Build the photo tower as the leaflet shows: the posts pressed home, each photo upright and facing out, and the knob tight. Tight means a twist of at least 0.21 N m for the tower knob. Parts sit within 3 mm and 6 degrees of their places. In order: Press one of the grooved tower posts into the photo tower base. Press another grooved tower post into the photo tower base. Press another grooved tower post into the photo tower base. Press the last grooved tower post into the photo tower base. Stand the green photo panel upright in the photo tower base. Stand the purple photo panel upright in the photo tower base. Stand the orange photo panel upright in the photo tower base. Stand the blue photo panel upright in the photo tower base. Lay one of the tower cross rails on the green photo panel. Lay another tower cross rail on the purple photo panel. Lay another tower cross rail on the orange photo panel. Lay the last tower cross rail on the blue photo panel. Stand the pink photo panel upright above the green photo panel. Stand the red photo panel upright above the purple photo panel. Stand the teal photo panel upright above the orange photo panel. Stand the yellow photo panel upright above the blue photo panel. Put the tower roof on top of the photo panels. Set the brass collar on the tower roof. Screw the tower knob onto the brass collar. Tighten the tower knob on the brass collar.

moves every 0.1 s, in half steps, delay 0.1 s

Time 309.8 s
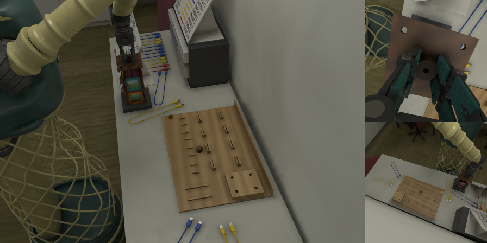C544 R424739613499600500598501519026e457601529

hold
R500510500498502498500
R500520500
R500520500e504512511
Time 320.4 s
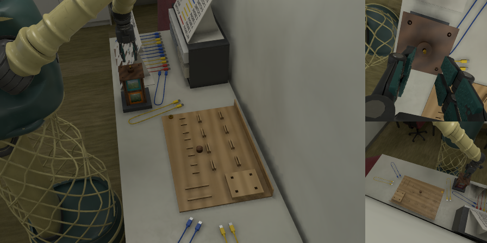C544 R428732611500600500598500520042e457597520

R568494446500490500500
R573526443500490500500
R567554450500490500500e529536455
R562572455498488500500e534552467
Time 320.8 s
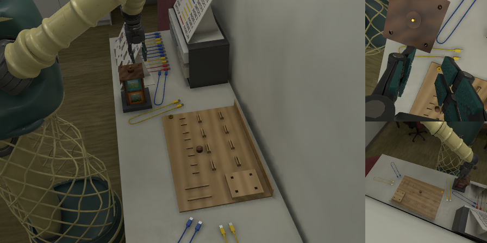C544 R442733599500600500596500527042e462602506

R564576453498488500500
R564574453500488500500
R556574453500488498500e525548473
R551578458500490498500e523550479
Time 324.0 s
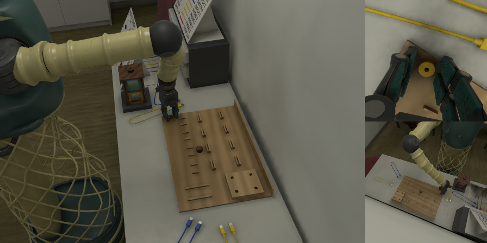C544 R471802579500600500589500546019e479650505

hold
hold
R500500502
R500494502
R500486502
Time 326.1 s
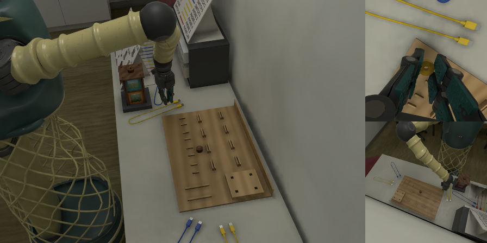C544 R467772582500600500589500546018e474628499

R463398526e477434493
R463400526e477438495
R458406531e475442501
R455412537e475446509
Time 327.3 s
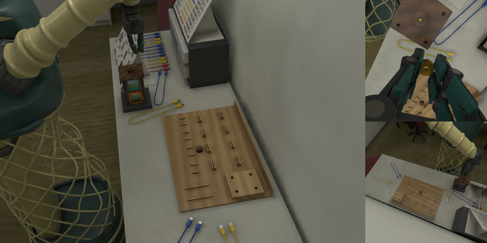C544 R435718606501600499589500545018e457594509

R443532544e491506574
R460548530e498516561
R478562514e505526548
R489566504e509530541
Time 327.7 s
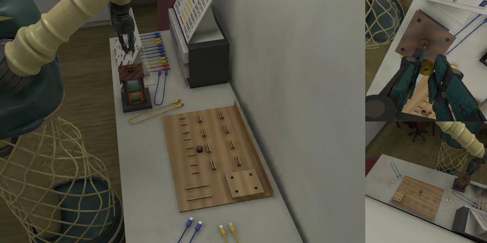C544 R425726613500600499589500545018e455595521

R496552501e508524528
R498534500e504516517
R500514500
hold
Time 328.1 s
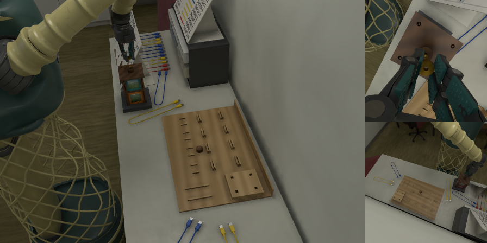C544 R424737614500600499589500545018e457601528

hold
R500500500
R500502500
R498510500
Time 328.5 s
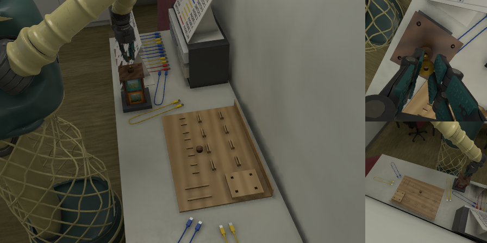C544 R425737613500600500589500545018e457601528

R498520500
R498532500
R500538500e509524516
R500532500e509522512
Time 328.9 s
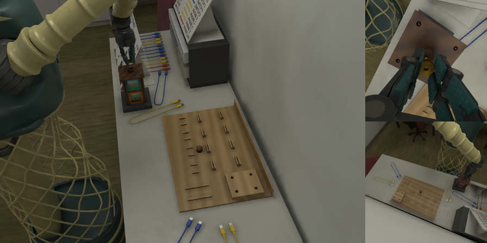C544 R424743613500600499589500545018e458604531

R500522500e504512509
R498516500e502508509
R498514500e503508507
R500508500e502504502
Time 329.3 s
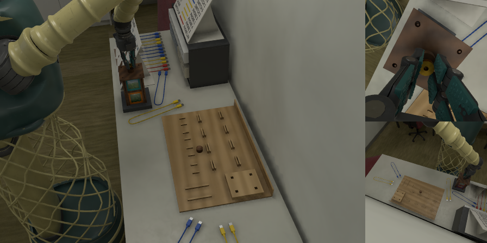C544 R424747613500600500589500545018e459607533

hold
hold
hold
R498504500
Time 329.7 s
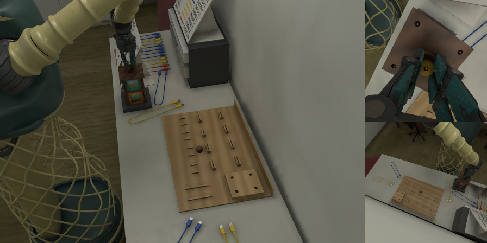C544 R424748613500600500589500545018e459607533

R500512498
R500516498
R500514498
hold
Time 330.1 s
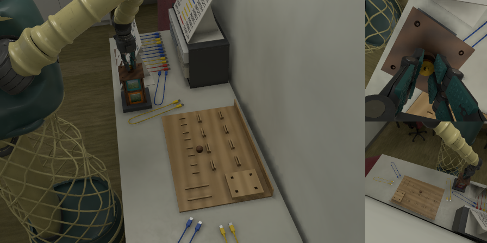C544 R424749613500600500589500545018e459607534

hold
R502510500
R502500500
hold
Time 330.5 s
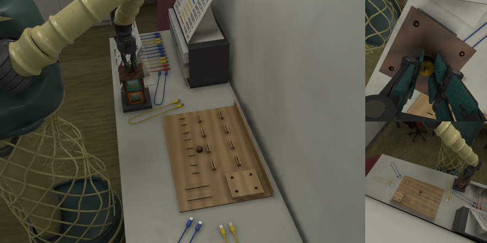C544 R425750613500600499589500545018e459608534

R498494502500500500500
R498500502
R498502500
R497500497
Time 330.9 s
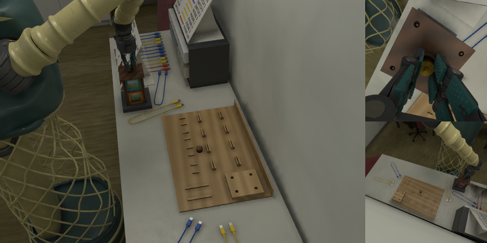C544 R424750613500600499589500545018e459608534

R497500495
R499500496
R501500496
R500502498
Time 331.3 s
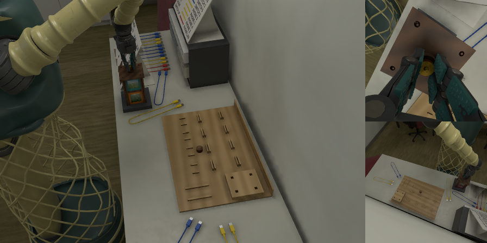C544 R424749613500600500589500545018e459608534

hold
R500504500
R500508500
hold
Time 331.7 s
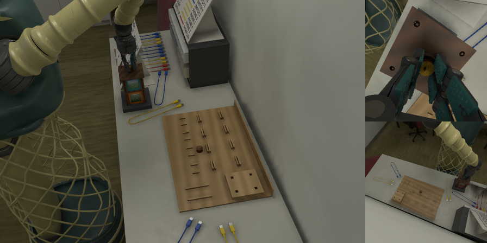C544 R425750613500600499589500545018e459608534

hold
R500502500500500500519
hold
hold
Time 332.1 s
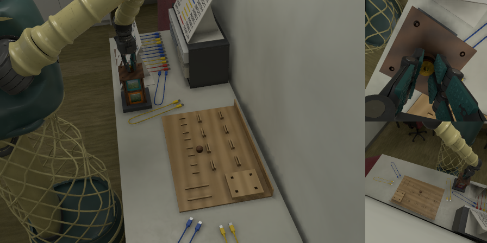C544 R425750613500600499589500545032e459608534

R498502500
R498498500
R498486498
R498472498500500500510
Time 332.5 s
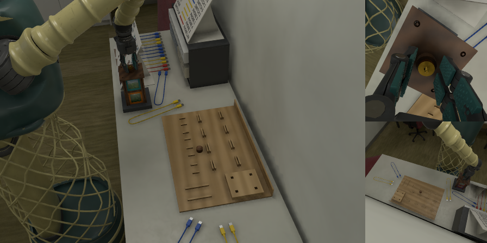C544 R424750613500600499589500545037e459608534

R499452496e496476472
R501436494500498500500e495470460
R509432490500496500500e497468452
R516440483500492500500e500474447
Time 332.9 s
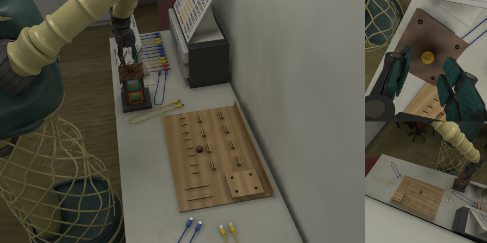C544 R425739612500600500589500546047e458603529

R525448471500486500500e504482435
R536458459500482500500e509490424
R550480444500476502500e517506416
R561506432498472502500e524520413
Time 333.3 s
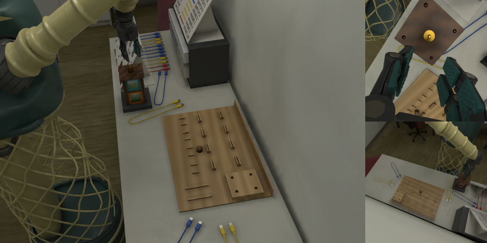C544 R433728603500600500581500558047e460599509

R568526427498472500500e525530416
R567536429500470500500e524534421
R563540430500470500500e521536425
R559540431500470498500e516536428
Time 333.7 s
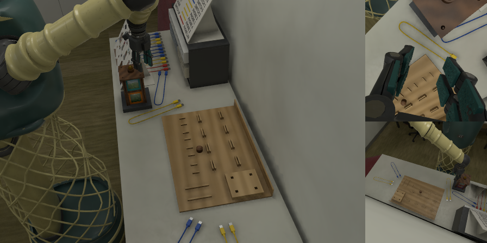C544 R448735587499600500566501575047e466606491

R562540428498470498500e513536427
R566538425498472500500e509534424
R568536427500472500500e505534423
R566534429500470498500e500530426
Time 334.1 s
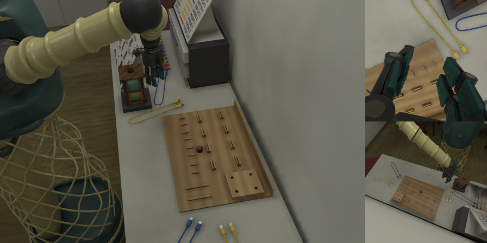C544 R462744571499600500548500588047e468615474

R564534428498470498500e499532432
R561536430498470500500e499534434
R559540429500470500500e496534437
R561540430500470498500e495534441
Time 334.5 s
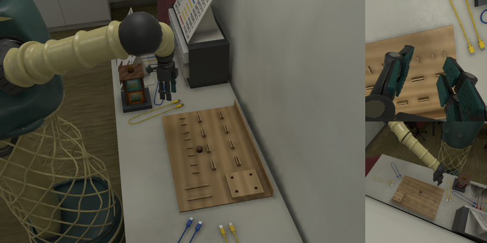C544 R474751557500600500529501596047e468620463

R562538428498470498500e494534443
R562538428498472500500e494534447
R564540428500472500500e491534449
R564540428500470500500e491534451
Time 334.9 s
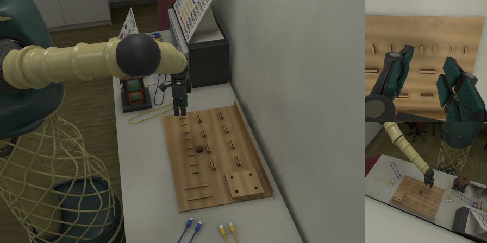C544 R490761539500600500504500600047e466630447

R559540429498472498500e491534457
R556538435498474498500
R542540450500478500500
R530544466500482500500
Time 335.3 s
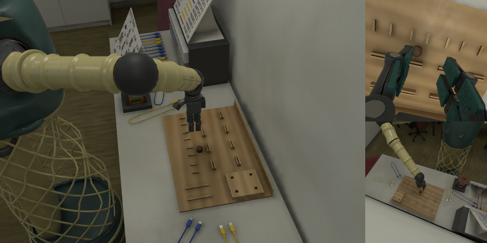C544 R502770525499600500484500599047e465637439

R519552482e508532500
R510558492498496498500e514536511
R503548497
R500532500
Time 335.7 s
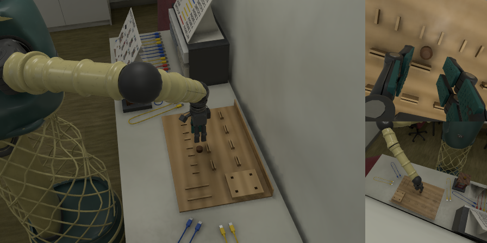C544 R505782522500600499479501598047e467644441

R498514502
hold
R500498502
hold
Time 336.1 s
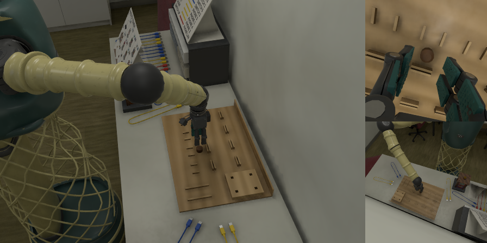C544 R505783522500600499479501598047e468645441

R500502502
R502512502
R503526503502498500500
R505548505
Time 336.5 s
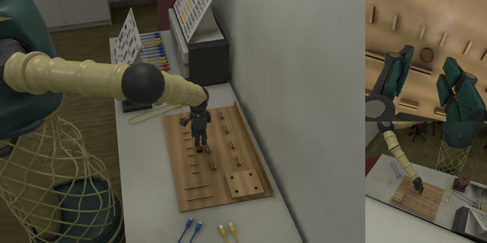C544 R505786523500600500479501598047e469647443

R505564505e515540522
R503560505e514542520
R503548503e509536512
R502532500e506522510
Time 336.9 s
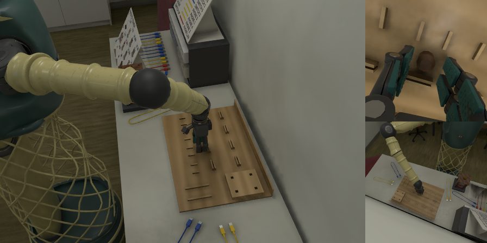C544 R506799524500600500478500598047e472655447

R500522498
hold
R500504500
hold
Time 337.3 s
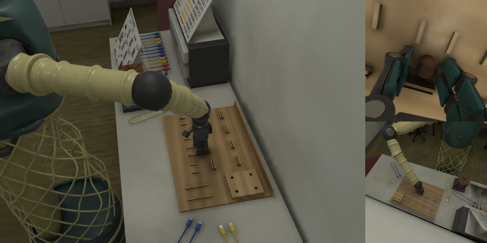C544 R507802523500600500479500598047e472657448

hold
R498498502500500500460
R498500502500500500460
R500500500500500500460
R500498500500500500490
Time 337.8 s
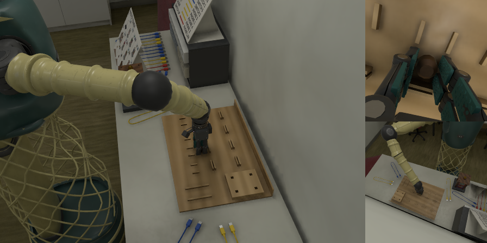C544 R506802523500600500479500598027e472657448

R500498502500500500490
R500492502500500500490
R502484502
R500474500
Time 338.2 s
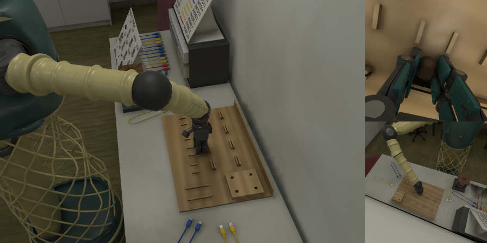C544 R507801523500600500479500598027e472656448

R500468500
R500472500
R500480500
R500490502
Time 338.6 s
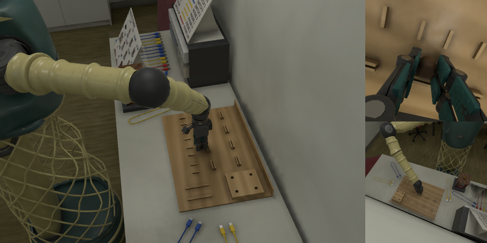C544 R507795523500600500479500598027e471652446

hold
hold
hold
R498486500e496498491
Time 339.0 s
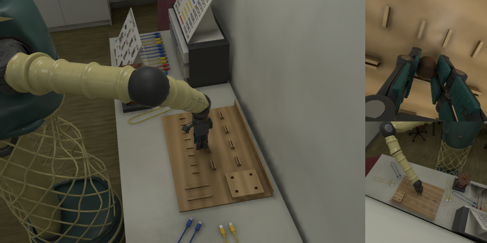C544 R507794523500600500479500598027e471652446

R498470502e491486484
R492454506500496500500e489476483
R485446513500494500500
R472446524500488500500
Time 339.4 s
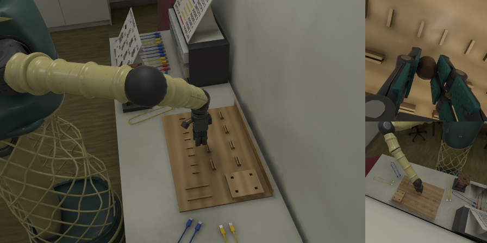C544 R505786525500600500476500597027e469647443

R460450540500484500500
R450450556500480502500e503466523
R444446565498476502500e504464528
R443440569498474500500e505464534
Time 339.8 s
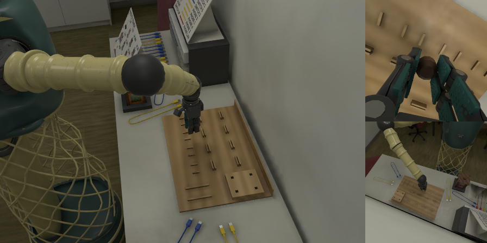C544 R495774535500600500462500592027e469639447

R443438569500474500500e503462533
R443436569500472502500e502458535
R443436571500472502500e503462542
R443438571500474502500e503462542
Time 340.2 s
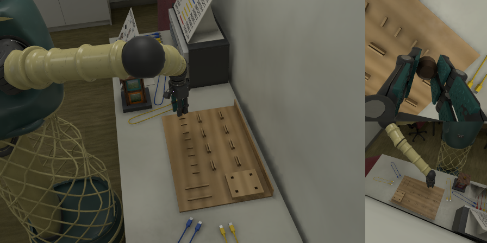C544 R482760550501600500444501583027e469630456

R441440569500474502500e502466546
R442440567500474502500e500464545
R442438567502474500500e498464545
R442436567502474500500e496462546
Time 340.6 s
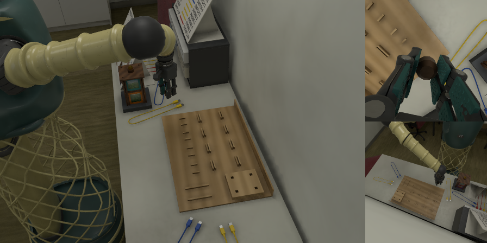C544 R469747565501600500428501570027e469622466

R444434567500474502500e496462546
R442436567500474502500e495466550
R442436567500474500500e495466550
R441438562500474500500e493468550
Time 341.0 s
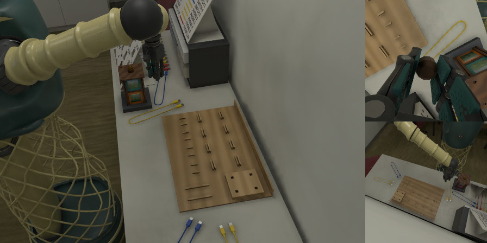C544 R457733579501600500416501554027e468613477

R443438561500474502500e491470547
R445440563500474502500e491472549
R444442565500474500500e491474555
R437444568500474500500
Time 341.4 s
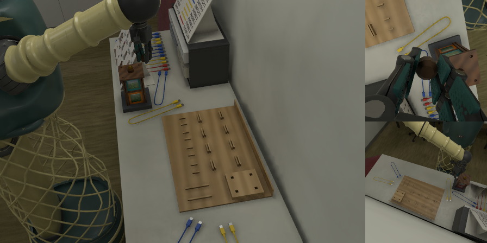C544 R445721591501600499408501539027e466608485

R431450568502474502500
R431474568502474502500
R435504567500478500500e500506582
R451532554500482500500
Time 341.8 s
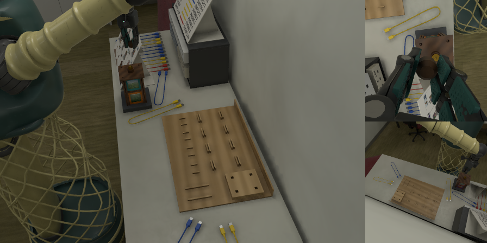C544 R429713607501600499402501518027e463603505

R467550536502486500500
R480560518502490500500
R488562508
R495550503e512530521
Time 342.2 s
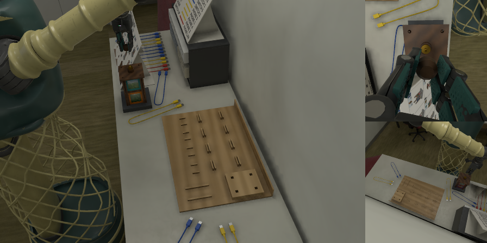C544 R424726613500600499401501510027e464609517

R500536502e510524510
R502518500e503510503
Re500502500
hold
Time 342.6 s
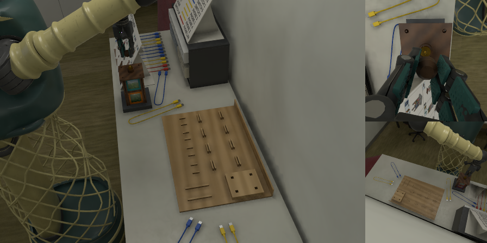C544 R424731613500600500401500511027e466612518

hold
R500510500
R502524500
R502536500
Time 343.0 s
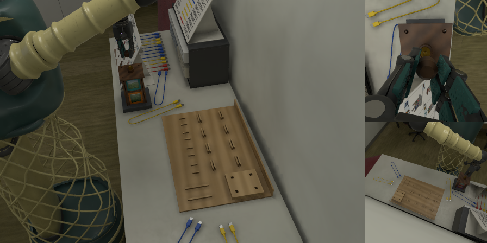C544 R424732613501600500401501510027e466612519

R504542501
R504544501502498500500
R502544500e512530511
R500534500e510526509
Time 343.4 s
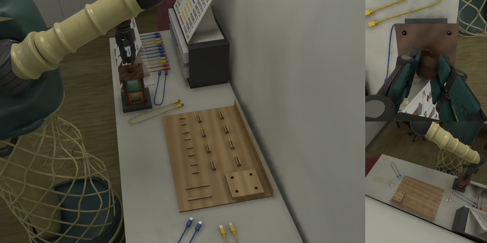C544 R425743613500600500400500510027e468619522

R500522500
R500518500
R500516500
R502516498
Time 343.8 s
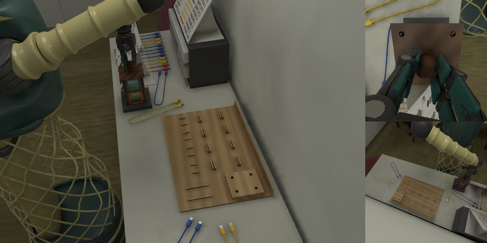C544 R425747613500600500400500510027e469621524

R502514498
hold
hold
R504510501500524500500
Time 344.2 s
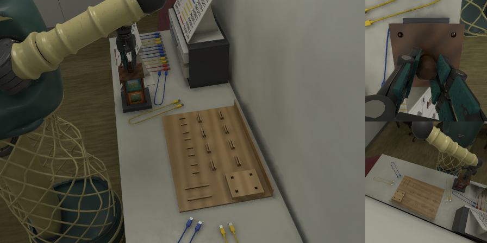C544 R425748613500600500400500510026e469622524

R506510501500552500500e497498505
R506510499500578500500e494494507
R508510500500596500500e491486510
R508510500500604500500e489480514
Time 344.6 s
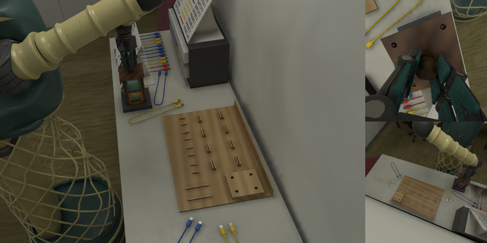C544 R425748613500600500420500559026e467619526

R509510498500604500500e486478515
R507510497498604500500e484476517
R507510497498606500500e483476519
R507510495498606500500e481472520
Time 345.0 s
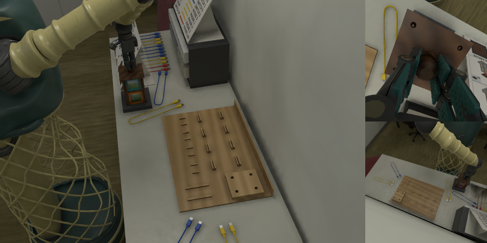C544 R425748613499600500485500599026e464613528

R505510495498606500500e478470524
R505510495498606500500e474468525
R505510495498604500500e471466528
R505508495498604500500e468466532
